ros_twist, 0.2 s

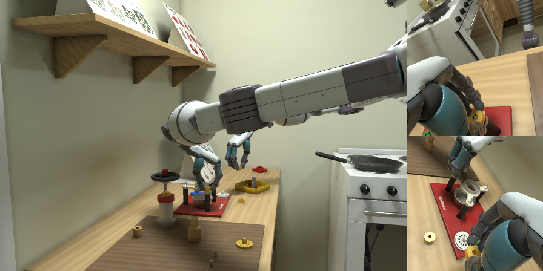R 686 -349 144, 0 0 -100, 61 79 0, 17, tips 21 38 153, 33 77 154, 9 75 154. L 732 -77 114, 0 0 -100, 79 61 0, 17, tips 22 -38 152, 34 -75 154, 9 -75 154. Base. Camera 282 1089 457, 37 -92 -12, -93 -37 -1

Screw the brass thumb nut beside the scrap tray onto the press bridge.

right_twist: {linear: {x: 0.000, y: 0.000, z: 0.000}, angular: {x: 0.00, y: 0.00, z: 0.00}}
right_gripper: {position: 0.002}
right_thumb: {thumb_x: 0.000, thumb_y: 0.000, thumb_z: 0.000}
right_index: {index_x: 0.000, index_y: 0.000, index_z: 0.000}
right_middle: {middle_x: 0.000, middle_y: 0.000, middle_z: 0.000}
left_twist: {linear: {x: 0.000, y: 0.000, z: 0.000}, angular: {x: 0.00, y: 0.00, z: 0.00}}
left_gripper: {position: 0.019}
left_thumb: {thumb_x: 0.002, thumb_y: 0.033, thumb_z: 0.005}
left_index: {index_x: 0.004, index_y: -0.027, index_z: 0.006}
left_middle: {middle_x: 0.000, middle_y: -0.017, middle_z: 0.004}
cmd_vel: {linear: {x: 0.000, y: 0.000}, angular: {z: 0.00}}
